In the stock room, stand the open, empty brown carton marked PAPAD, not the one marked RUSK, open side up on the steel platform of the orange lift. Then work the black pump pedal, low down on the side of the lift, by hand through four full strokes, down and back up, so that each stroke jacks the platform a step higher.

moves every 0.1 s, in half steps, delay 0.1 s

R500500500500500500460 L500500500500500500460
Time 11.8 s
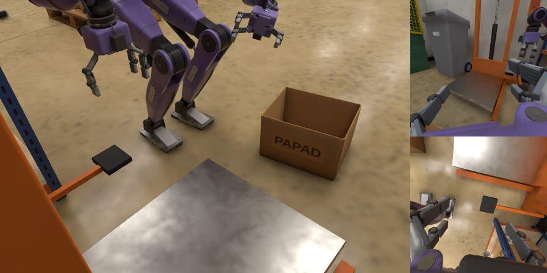C539 R437603442500600500431500427128e363531482 L536601502472507404407473525128e521549623

R496510500499500502460 L513510506506494501460
R489524498495500504460 L532528512517486503460
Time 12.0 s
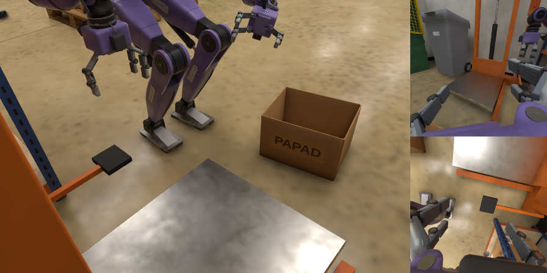C539 R436604442499600500431499427125e363531482 L537602502473509404407472523128e521549623

R485536498491500506460 L546540516524480503500
R480542498490500508460 L551546519527476502460
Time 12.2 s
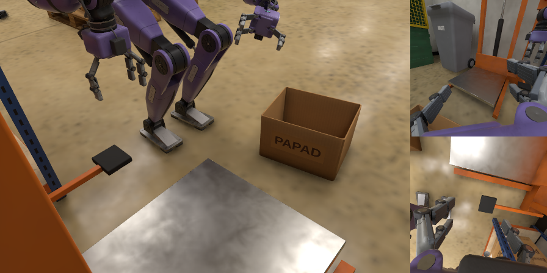C539 R435608441497600497431495427092e364532483 L542606504480517403406469514110e522547625

R479546496489500510460 L550548521527476502460
R479548496489500510460 L550546521528476503500
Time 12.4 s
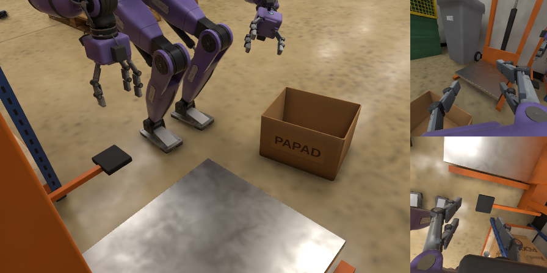C539 R432613441493599493432490428088e364533485 L548611506489527404405467502071e522546626

R480548498490500508460 L553546520528476503500
R479548496490500508460 L553546520528476503500
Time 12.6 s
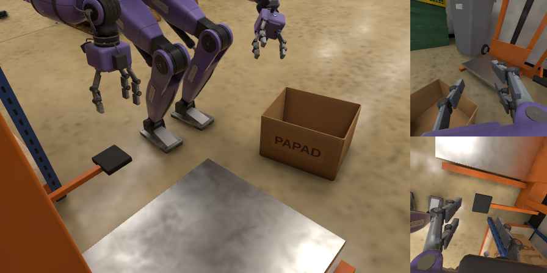C539 R430619441490599489432485428088e365535487 L554617508497537407406466490070e526544627

R479548496489500510500 L551546519527476505500
R479548496489500510460 L551546519527474505500
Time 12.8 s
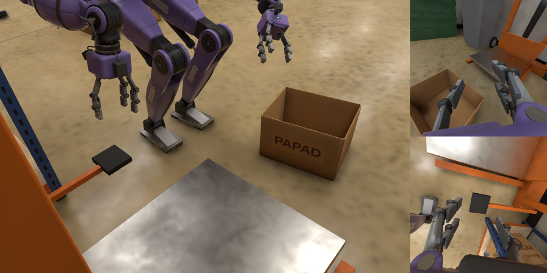C539 R428624440486598485433480429073e367537488 L559622511505546411408466478070e531542627

R480548495489500510460 L552546522528476503500
R480548498489500510460 L552546522528476503500
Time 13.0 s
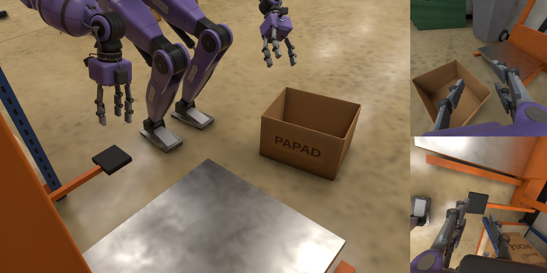C539 R425630440482597481434474430035e368539490 L565627513512555418412468466070e539539626

R480546498490500508465 L552546522528476503500
R479546496490500508500 L552546522528476503500
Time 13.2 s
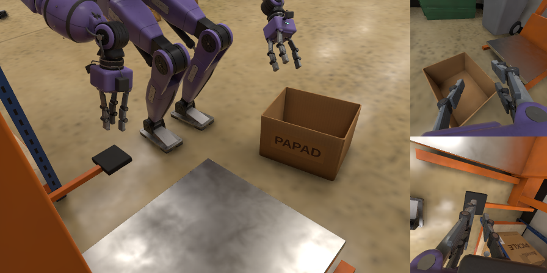C539 R424634440479595478435470431013e369540491 L569631515517562423415470457070e545538625

R480548498490500508500 L552546522528476503500e584482458
R480544498489500510500 L552546522528476503500
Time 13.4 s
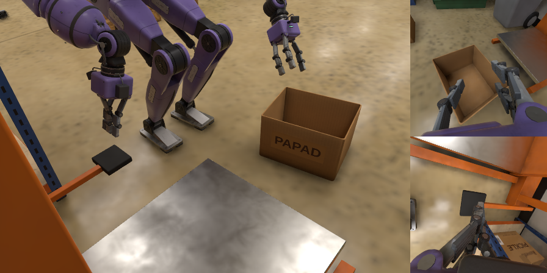C539 R421641439476593474436464432000e372543493 L577637518525571434421476444070e559535619

R482538499490500508500 L551546524528478503500
R485530498494500506500 L551546524530478504500
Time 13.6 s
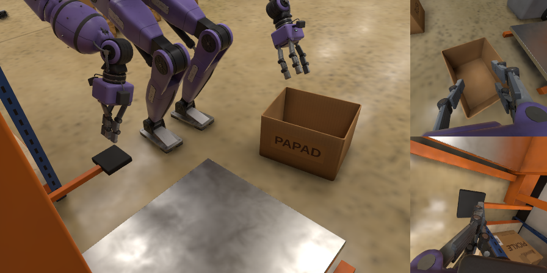C539 R419644439473592471437461433000e373544494 L581641519528576442425480437070e562535616

R491520499496500502500 L550544521529476506500
R497508501499500502500 L552544522527476505500
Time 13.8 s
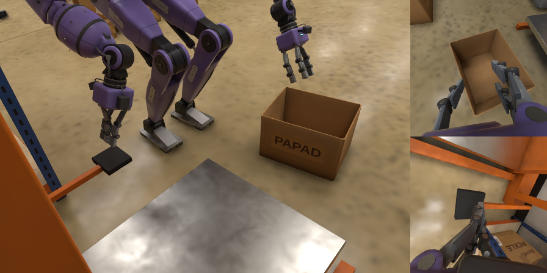C539 R418647439471591469438458434000e375546495 L588648523532584456433488427070e571535608

L548542522526478504500
L543538517524480503500
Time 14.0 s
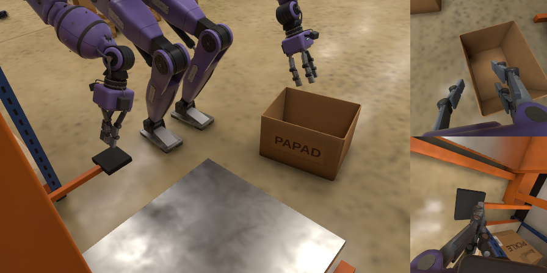C539 R418648439471591469438458434000e375546495 L594652525535588467440494420070e574536602

L529526510518486501500
L511510505508494502500
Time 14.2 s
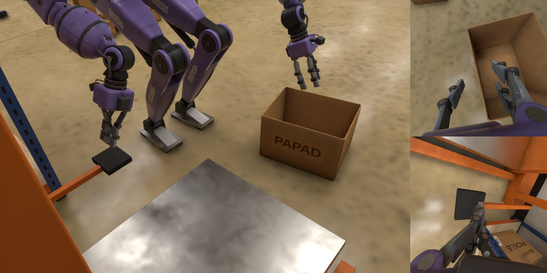C539 R418647439471591469438458434000e375546495 L598656527536590476445500417070e576538598

L501502503502498501500
L500498500
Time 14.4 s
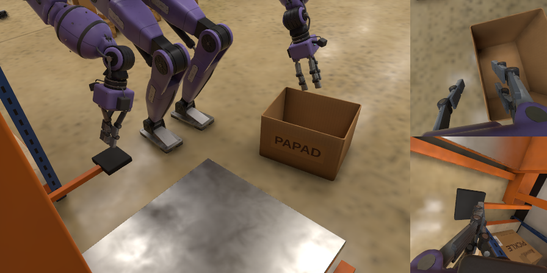C539 R418647439471591469438458434000e375546495 L598656527535591477446500416070e576538598

hold
hold
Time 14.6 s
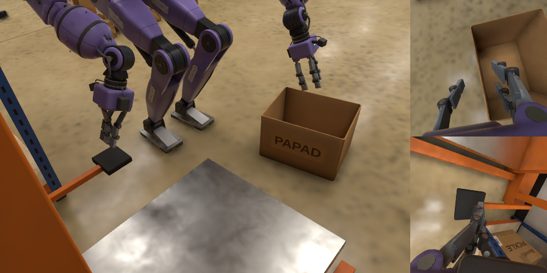C539 R418647439471591469438458434000e375546495 L598656527536591477446500416070e576538598

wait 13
L508532491
L517564484
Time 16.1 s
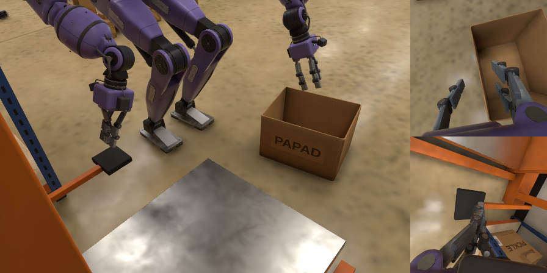C539 R418647439471591469438458434000e375546495 L598656527536591477446500416070e576540596

L520572482
L524564484
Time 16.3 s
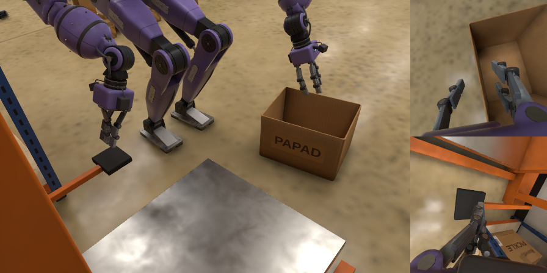C539 R418647439471591469438458434000e375546495 L600665525536591477446500416070e574545591

L521560485
L520554486
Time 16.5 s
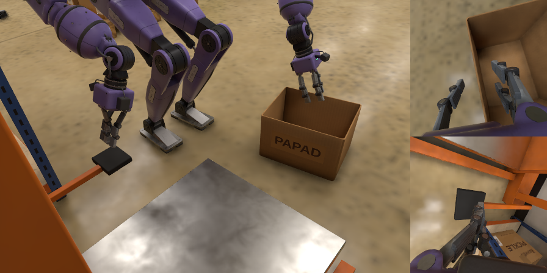C539 R418647439471591469438458434000e375546495 L602670523535591477446500416070e573548589

L518546490
L514536492
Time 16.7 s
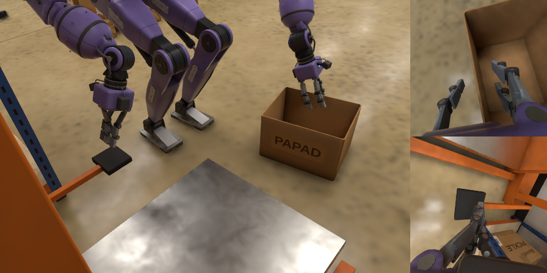C539 R418647439471591469438458434000e375546495 L605678521535591477445500416070e570553581

L509518494
hold
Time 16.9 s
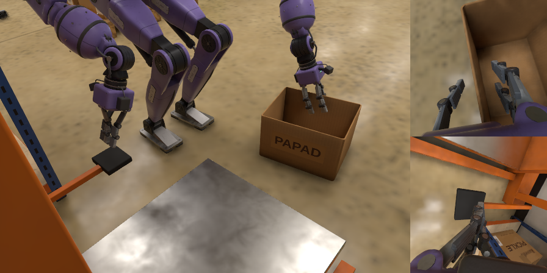C539 R418647439471591469438458434000e375546495 L606681520535591477446500416070e570555579

hold
L500500500500500500460
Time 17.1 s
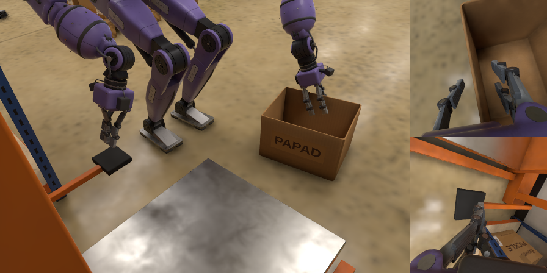C539 R418647439471591469438458434000e375546495 L606681520536591477446500416070e570555579

L500500500500500500460
L500500500500500500460
hold
